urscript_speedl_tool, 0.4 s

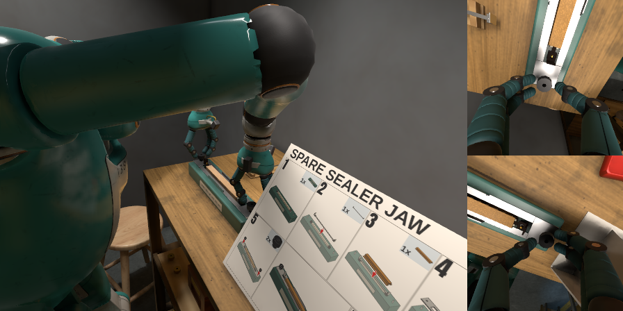R 64 400 595, 0 100 0, 85 0 -53, 27, tips 0 -22 144, 12 22 147, -12 22 146. L -89 398 870, 0 100 0, -75 0 -66, 30, tips 0 24 145, 12 -23 147, -12 -23 146. Base. Camera 486, 2 42 91, 100 -5 0

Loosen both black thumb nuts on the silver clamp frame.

speedl(in_tool([0.005, 0.001, 0.000, 0.00, 0.00, 1.84]), a=5) # right
rq_move(194) # right
set_thumb([0.000, -0.003, 0.003]) # right
set_index([0.000, 0.003, 0.001]) # right
set_middle([0.000, 0.000, 0.000]) # right
speedl(in_tool([-0.003, -0.003, 0.001, 0.00, 0.00, 1.93]), a=5) # left
rq_move(194) # left
set_thumb([0.000, 0.000, 0.000]) # left
set_index([0.000, 0.000, 0.000]) # left
set_middle([0.000, 0.000, 0.000]) # left
set_base([0.000, 0.000, 0.000])
